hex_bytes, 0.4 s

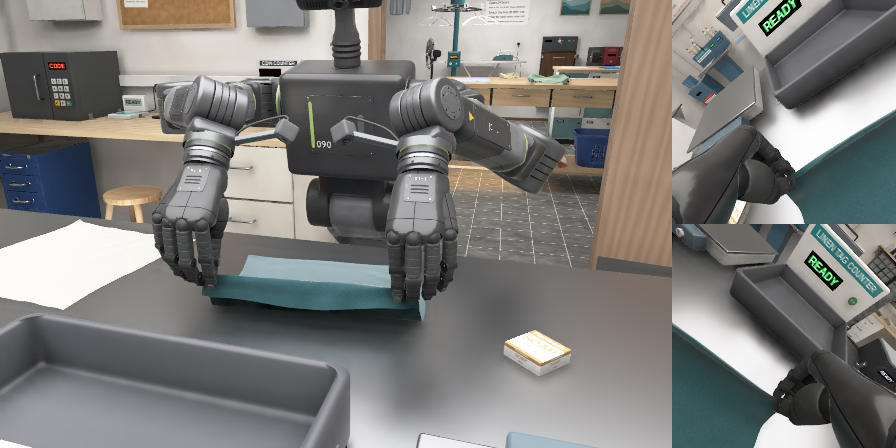R -164 280 612, 0 100 0, -17 0 -98, 0, tips 15 40 125, 21 53 126, 4 49 126, -13 47 122, -28 49 109. L 77 279 562, 0 100 0, 18 0 98, 0, tips 15 -37 126, 21 -50 125, 4 -47 126, -12 -47 122, -28 -48 109. Camera 340, 0 33 94, 100 1 0

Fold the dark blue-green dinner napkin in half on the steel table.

80181873F7687FC800FFF8008008008008008008008008008008008008008008007FE7F874487C80A800FFF800800800800800800800800800800800800800800800
